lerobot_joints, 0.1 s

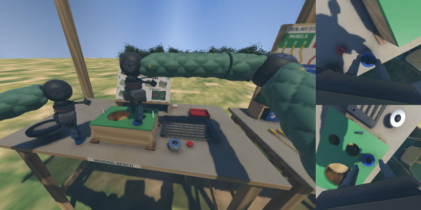R joints 112 18 -88 112 -68 91 -35, 558 132 159, 0 0 -100, -76 -64 0, 58. L joints 102 83 -86 132 101 -100 0, 523 428 64, 1 0 -100, -76 -65 0, 42. Torso joints 455. Camera 150 10 397, 90 6 -42, 7 -100 0
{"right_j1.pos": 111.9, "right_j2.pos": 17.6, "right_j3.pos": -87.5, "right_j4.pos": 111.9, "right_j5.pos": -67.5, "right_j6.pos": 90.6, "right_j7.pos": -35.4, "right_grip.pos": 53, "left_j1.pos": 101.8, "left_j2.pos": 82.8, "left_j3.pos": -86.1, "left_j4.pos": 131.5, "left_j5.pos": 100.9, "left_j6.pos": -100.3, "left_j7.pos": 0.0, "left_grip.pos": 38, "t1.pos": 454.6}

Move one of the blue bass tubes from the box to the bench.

{"right_j1.pos": 110.9, "right_j2.pos": 17.6, "right_j3.pos": -89.0, "right_j4.pos": 112.8, "right_j5.pos": -69.0, "right_j6.pos": 89.0, "right_j7.pos": -35.5, "right_grip.pos": 53, "left_j1.pos": 101.5, "left_j2.pos": 82.9, "left_j3.pos": -86.4, "left_j4.pos": 131.7, "left_j5.pos": 100.6, "left_j6.pos": -100.0, "left_j7.pos": -0.1, "left_grip.pos": 22, "t1.pos": 455.2}
